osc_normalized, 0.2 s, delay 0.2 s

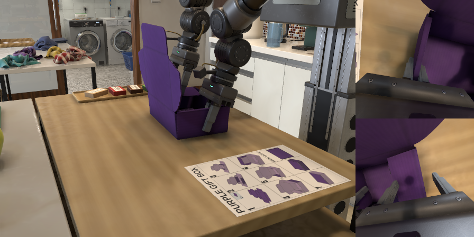R 521 -59 86, 31 -1 -95, -4 -100 0, 88. L 523 149 26, 35 0 -94, -2 -100 -1, 9. Base. Camera 938 903 351, -38 -86 -33, -91 41 0

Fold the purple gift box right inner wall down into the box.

[-0.001, 0.005, -0.030, -0.001, -0.008, 0.007, -0.61, 0.000, 0.000, 0.000, 0.000, 0.000, 0.000, 1.00, 0.000, 0.000, 0.000]
